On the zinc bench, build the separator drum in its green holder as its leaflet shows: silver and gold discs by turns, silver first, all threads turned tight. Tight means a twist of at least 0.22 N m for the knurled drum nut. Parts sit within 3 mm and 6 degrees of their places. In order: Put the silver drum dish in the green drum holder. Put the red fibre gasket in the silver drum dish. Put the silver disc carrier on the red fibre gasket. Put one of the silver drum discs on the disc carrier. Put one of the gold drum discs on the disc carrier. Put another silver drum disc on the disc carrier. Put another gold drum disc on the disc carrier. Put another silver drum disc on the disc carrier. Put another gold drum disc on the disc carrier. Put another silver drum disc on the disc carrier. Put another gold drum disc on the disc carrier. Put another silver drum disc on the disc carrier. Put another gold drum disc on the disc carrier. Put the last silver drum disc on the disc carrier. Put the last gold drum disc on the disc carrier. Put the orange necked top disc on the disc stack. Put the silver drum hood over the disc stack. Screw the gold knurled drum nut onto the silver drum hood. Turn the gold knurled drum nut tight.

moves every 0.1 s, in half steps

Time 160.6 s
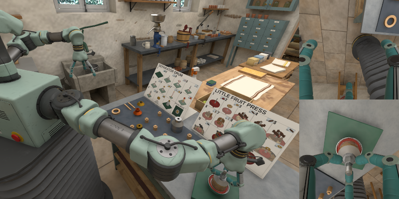C534 R576643331500600500436500423031t500476633i520512632m480512632e508586309 L390607487500600500596500471142t500582647i571459647m429459647e321556475

R479408528i502501500m498501500
R461424561e498480501
R443452591e501494502
R431482615e504512509
R425500624
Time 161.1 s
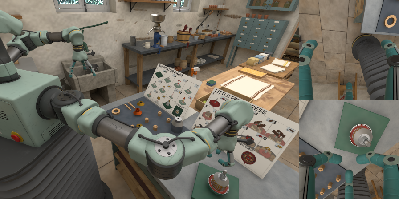C534 R568633346500600500436500423034t500475633i521513632m479513632e508583308 L390607487500600500596500471142t500582647i571459647m429459647e321556475

R422510627
R422514627
R420516629
R420516629
R420516629
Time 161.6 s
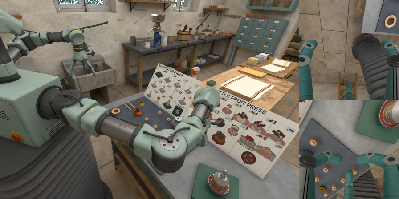C534 R553636371500600500436500423034t500475633i521513632m479513632e511585313 L390607487500600500596500471142t500582647i571459647m429459647e321556475

R422516627
R422516627
R422516627
R422518627
R420518627
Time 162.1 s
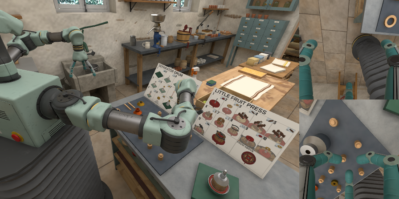C534 R539640397500600500436500423034t500475633i521513632m479513632e517583327 L390607487500600500596500471142t500582647i571459647m429459647e321556475

R420518627
R420516627e520480616
R422516627e513478625
R422516627e510480632
R422518627e502484636
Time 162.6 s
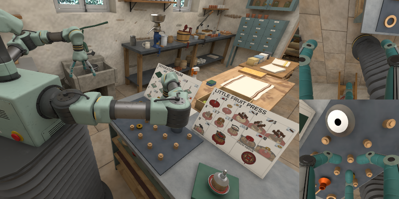C534 R526644419500600500436500423034t500475633i521513632m479513632e521579349 L390607487500600500596500471142t500582647i571459647m429459647e321556475

R422518627
R422516627
R422516627
R422516627
R422518627
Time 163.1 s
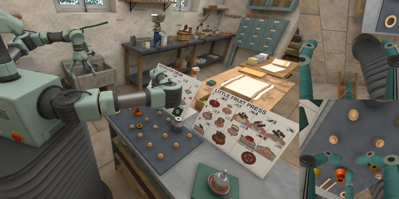C534 R510648447500600500436500423034t500475633i521513632m479513632e519578375 L390607487500600500596500471142t500582647i571459647m429459647e321556475

R422518627
R420518629
R420518627
R420520627
R423526624
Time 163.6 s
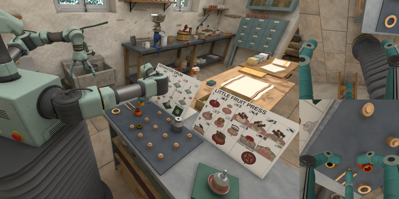C534 R496652473500600500436500423034t500475633i521513632m479513632e509580401 L390607487500600500596500471142t500582647i571459647m429459647e321556475

R429532615
R441538591
R458538564
R475528535
R488516516
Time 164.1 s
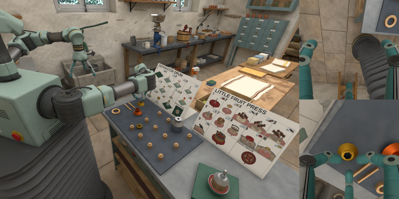C534 R487659488500600500436500423034t500475633i521513632m479513632e496586418 L390607487500600500596500471142t500582647i571459647m429459647e321556475

hold
hold
hold
hold
R499514498500512498500
R499530498500524498500
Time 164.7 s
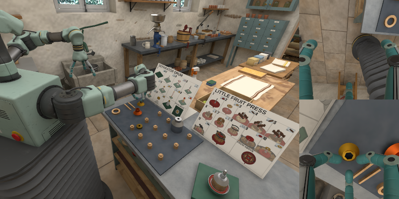C534 R487660489500600500436500423034t500475633i521513632m479513632e495587419 L390607487500600500596500471142t500582647i571459647m429459647e321556475

R499542498500524498500
R499540498500518500500
R499528498500508500500
hold
R497504497
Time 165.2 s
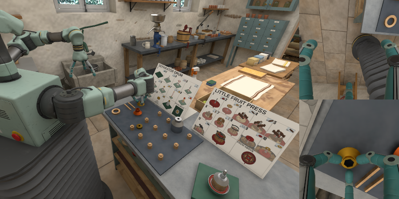C534 R487668489500600500428500431034t500475633i521513632m479513632e494591420 L390607487500600500596500471142t500582647i571459647m429459647e321556475

hold
hold
Rt500505500i497498500m503498500
R499494498t500512500i490494500m510494500
Rt500506500i495497500m505497500
Rt500502498i497498498m503498498
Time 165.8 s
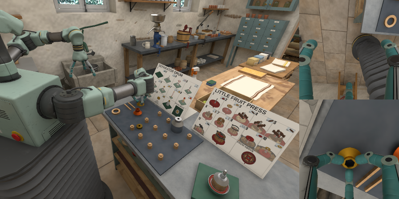C534 R487667489501600500428501431026t500480634i519511634m482511634e494591420 L390607487500600500596500471142t500582647i571459647m429459647e321556475

R499498496i496498495m503498495
Rt500503498i495497497m504498497
R499494498
R499492498t500504499m504498499
R497492497t500504498i495497497m505497498
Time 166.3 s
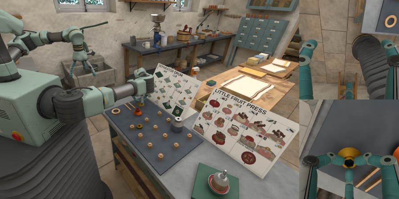C534 R487667489501600500428500431022t500481632i517510632m483510632e494591420 L390607487500600500596500471142t500582647i571459647m429459647e321556475

R499488496t500505497i494496496m506496497
R503476486m506496496
R513460472i493495496m507496496
R528450443i493495495
R548446413500498500500t500506496m507495495
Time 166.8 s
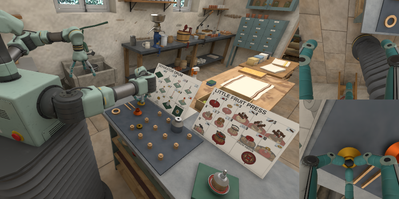C534 R489662486501600500428501431022t500481632i517510632m484510632e498588416 L390607487500600500596500471142t500582647i571459647m429459647e321556475

R559450389i492495495m508495495
R567454374
R570460371t500507496i491495494
R570464369500498500500i490494493m510494493
R570468369t500508495
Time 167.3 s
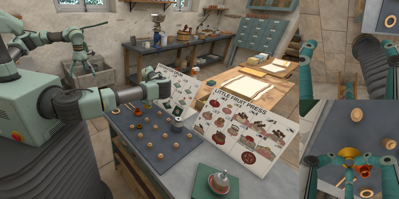C534 R502654463501600501428501430022t500481632i517510632m484510632e513582394 L390607487500600500596500471142t500582647i571459647m429459647e321556475

R571468367498496500500
R571468367
R571468367
R571468367500496500500
R572468369
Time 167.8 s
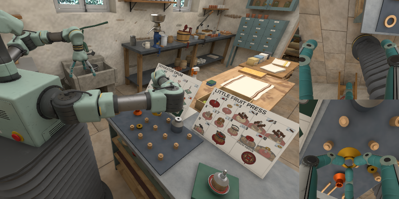C534 R516648437501600501430501429022t500481632i517510632m484510632e520579367 L390607487500600500596500471142t500582647i571459647m429459647e321556475

R570468369
R570466369498498500500
R571468367498496501500
R570468369
R570468369
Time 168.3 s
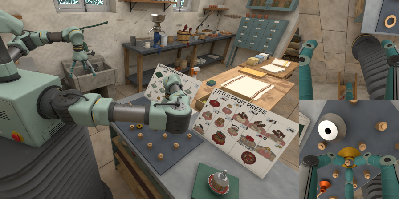C534 R530643412500600501432501427022t500481632i517510632m484510632e520581341 L390607487500600500596500471142t500582647i571459647m429459647e321556475

R570468369500498500500
R573466367
R573468367500496500500e471522415
R573468367
R570468369498496500500
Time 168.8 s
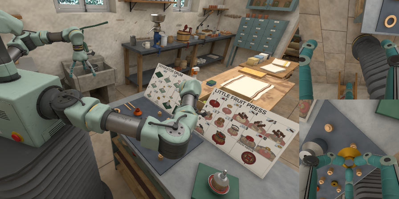C534 R545637386500600501433501426022t500481632i517510632m484510632e515585322 L390607487500600500596500471142t500582647i571459647m429459647e321556475

R570468369
R570468369499496498500
R571466367
R571466367e482492465
R571468367498498500500
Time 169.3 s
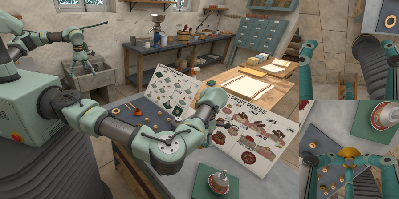C534 R559631361500600501434501425022t500481632i517510632m484510632e509584311 L390607487500600500596500471142t500582647i571459647m429459647e321556475

R572470369
R570478369498498500500
R567486376
R554500396
R539510423500498498500
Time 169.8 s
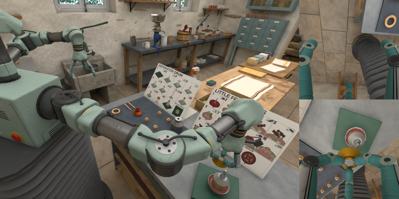C534 R572628336500600501435500424022t500481632i517510632m484510632e508581308 L390607487500600500596500471142t500582647i571459647m429459647e321556475

R521512454
hold
hold
R499498498
R499498498498500500500
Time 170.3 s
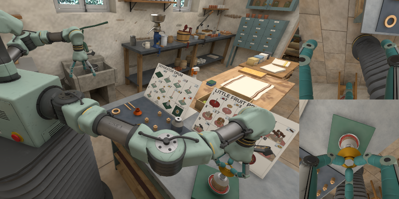C534 R575630331500600501436501423022t500481632i517510632m484510632e508581309 L390607487500600500596500471142t500582647i571459647m429459647e321556475

hold
hold
R498520501e503518505 Le506502501
R497544503
R497568503
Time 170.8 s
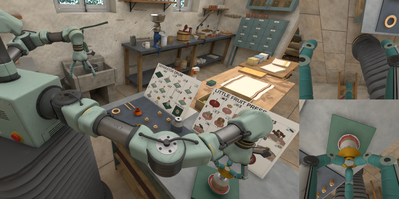C534 R576633331500600500436500423022t500481632i517510632m484510632e509582309 L390607487500600500596500471142t500582647i571459647m429459647e321557475

R498578501
R496570499
R496556499
R496532499
hold
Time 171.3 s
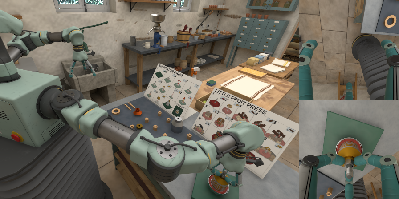C534 R576646331500600500436500423022t500481632i517510632m484510632e508587309 L390607487500600500596500471142t500582647i571459647m429459647e321557475

hold
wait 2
Rt500504498i495497497m505497497
Rt500499500i499500500m501500500
R497494497t500498500i501501500m499501500
R496488499t500497500i503502500m497502500
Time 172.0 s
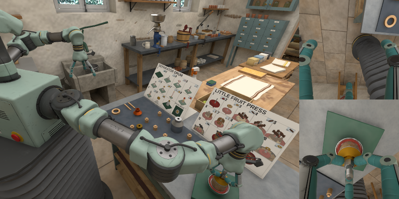C534 R576646331500600500436500423023t500480632i517510632m483510632e508587309 L390607487500600500596500471142t500582647i571459647m429459647e321557475

R496470499t500496500i504502500m496502500
R496450501t500494500i506503500m494503500
R487426513t500495500e503480503
R475412529
R451428560m498501501
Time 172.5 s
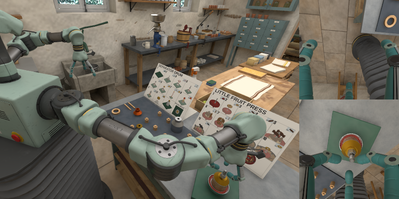C534 R574637333500600500436500423036t500474632i523513632m478513632e508584308 L390607487500600500596500471142t500582647i571459647m429459647e321557475

R432454587
R417484606e495510495
R409500614e500518502
R409510616502498500500e504522509
R406512617e511522521
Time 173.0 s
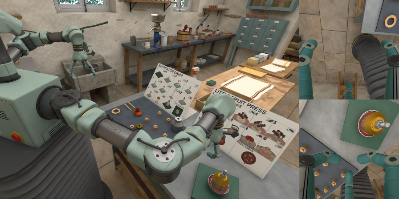C534 R559633354501600500436500423037t500473633i523514632m477514633e507585307 L390607487500600500596500471142t500582647i571459647m429459647e321557475

R406514617
R406514617
R406516617501498502500
R409516616
R408516618
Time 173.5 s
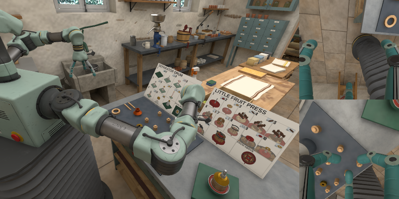C534 R541637378501600500437500423037t500473633i523514632m477513633e511587313 L390607487500600500596500471142t500582647i571459647m429459647e321557475

R408516618502498500500
R406514617
R407514615502498500500
R407514615500498500500
R407516615
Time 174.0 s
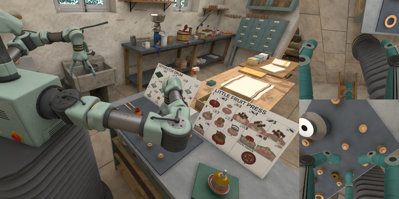C534 R526640399501600500438501422037t500473633i523514632m477513633e517583329 L390607487500600500596500471142t500582647i571459647m429459647e321557475

R407516615502498500500
R406516617502498500500
R407516615e511468636
R406516617e503466643
R409516616502498500500e494470645
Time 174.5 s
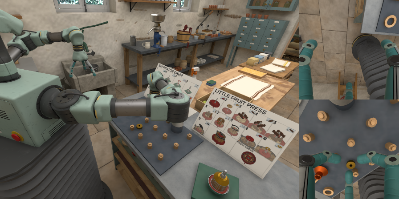C534 R507644425501600500439501421037t500473633i523514632m477513633e521577353 L390607487500600500596500471142t500582647i571459647m429459647e321557475

R409516616e485480649
R409516616e477490649
R409518616502498500500e469500649
R409526612
R415532605
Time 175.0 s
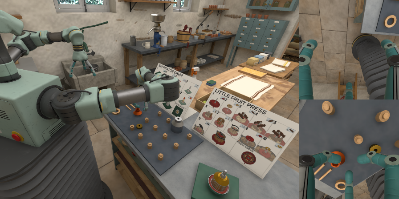C534 R490649448501600500440501420037t500473633i523514632m477513633e517575381 L390607487500600500596500471142t500582647i571459647m429459647e321557475

R431538584
R449538560
R469528534
hold
hold
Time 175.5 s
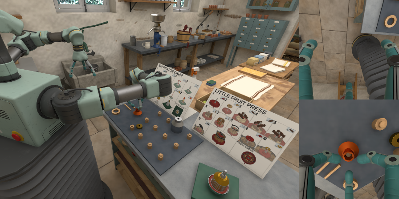C534 R482655458501600501440501420037t500473633i523514632m477513633e512578395 L390607487500600500596500471142t500582647i571459647m429459647e321557475

hold
hold
hold
R500518498498498501500
R500536498
R500548498
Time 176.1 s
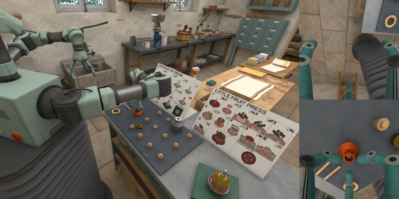C534 R482656458500600501440501420037t500473633i523514632m477513633e512580396 L390607487500600500596500471142t500582647i571459647m429459647e321557475

R499546498
R498530500
hold
hold
hold
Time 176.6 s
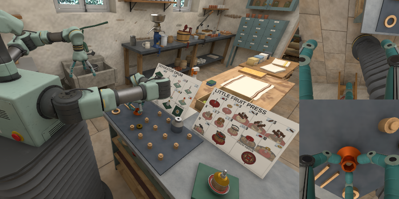C534 R483664458500600500440500420037t500473633i523514632m477513633e511583397 L390607487500600500596500471142t500582647i571459647m429459647e321557475

hold
Rt500509500i493496501m507496500
Rt500513500i490494501m511494500
Rt500512500i490494500m511494500
Rt500498499i499499498m501499498
Rt500500497i495497495m504497495
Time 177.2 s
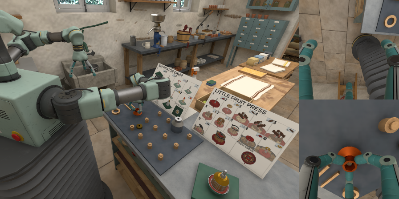C534 R483663458500600500440500420024t500481634i518511634m482511635e511583397 L390607487500600500596500471142t500582647i571459647m429459647e321557475

Rt500504495i491495492m508495492
Rt500506495i490495493m510495493
Ri491496495
Rt500505497i492496495m509496495
hold
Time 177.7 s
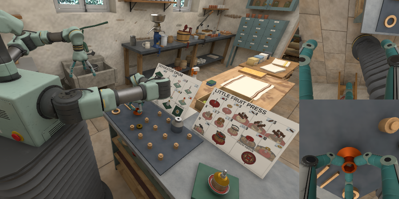C534 R483664458500600500440500420023t500481631i517510631m483510631e511583397 L390607487500600500596500471142t500582647i571459647m429459647e321557475

hold
R499494498
R499480498
R499458498
R508438483500498500500
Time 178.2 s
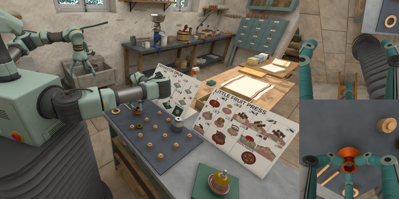C534 R483661458500600500441500420023t500481631i517510631m483510631e511582396 L390607487500600500596500471142t500582647i571459647m429459647e321557475

R529426457500496500500
R551428424500494500500
R571440400500492500500
R581452384500490500500
R587464379500488500500
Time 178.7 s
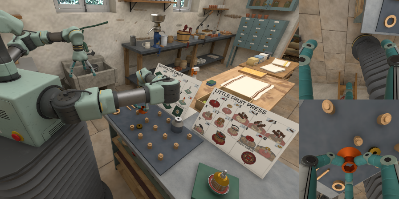C534 R494649442500600500444500417023t500481631i517510631m483510631e518576380 L390607487500600500596500471142t500582647i571459647m429459647e321557475

R587470375500488500500
R587474377500488500500
R587474375498486500500
R587476375498486500500
R587476375499486498500
